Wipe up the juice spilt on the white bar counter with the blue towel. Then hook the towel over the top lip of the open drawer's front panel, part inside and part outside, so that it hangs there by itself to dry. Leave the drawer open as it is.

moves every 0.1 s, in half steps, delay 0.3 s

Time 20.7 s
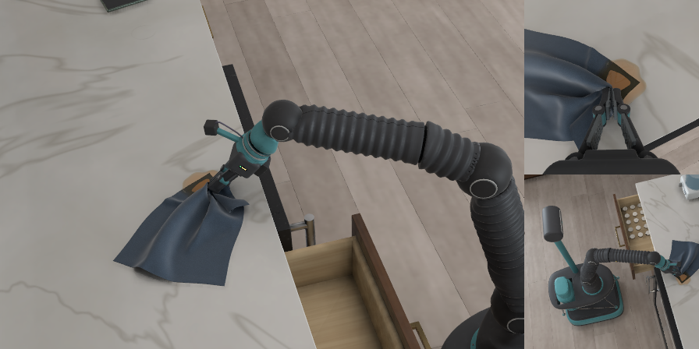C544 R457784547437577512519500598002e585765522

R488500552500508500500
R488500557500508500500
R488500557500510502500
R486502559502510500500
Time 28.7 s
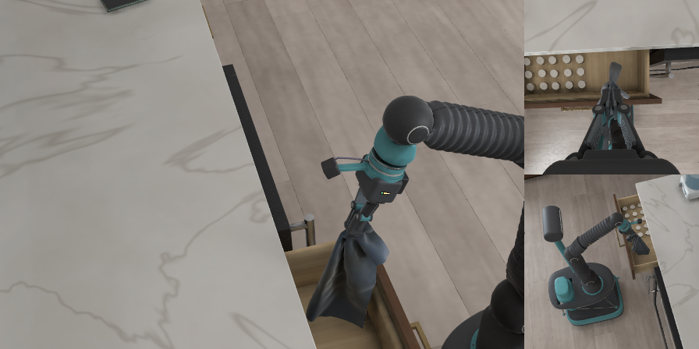C544 R523759487463592492478500598002e620760518

hold
hold
hold
hold
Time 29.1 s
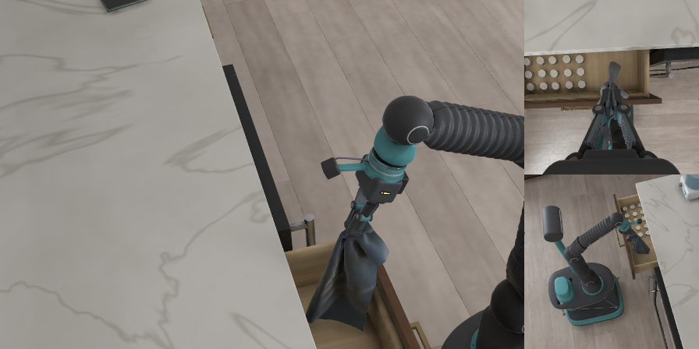C544 R523759487463592492478500598002e620760518

hold
hold
hold
hold
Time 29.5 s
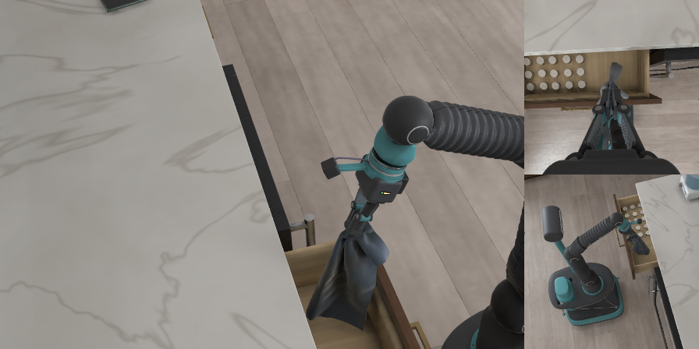C544 R523759487463592492478500598002e620760518

hold
hold
hold
hold
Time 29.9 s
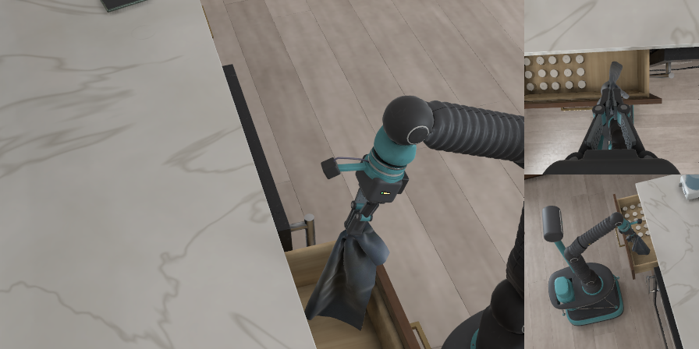C544 R523759487463592492478500598002e620760518

hold
hold
hold
hold
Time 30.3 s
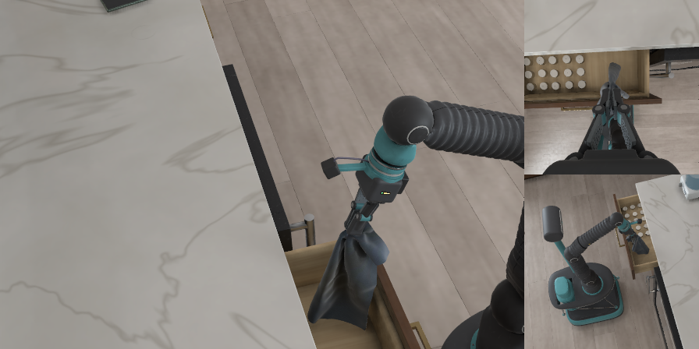C544 R523759487463592492478500598002e620760518

hold
hold
hold
hold
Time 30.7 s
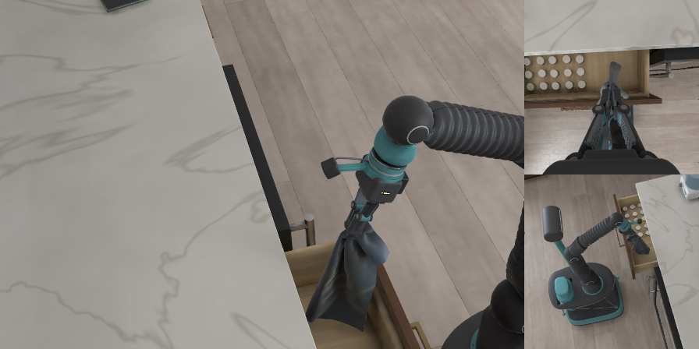C544 R523759487463592492478500598002e620760518

hold
hold
R520510505
R544520512
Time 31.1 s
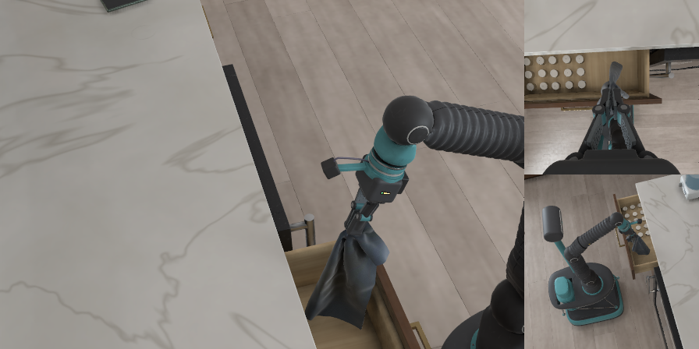C544 R523759487463592492478500598002e620760518

R566526516500498500500
R572534517
R574540516
R570548515
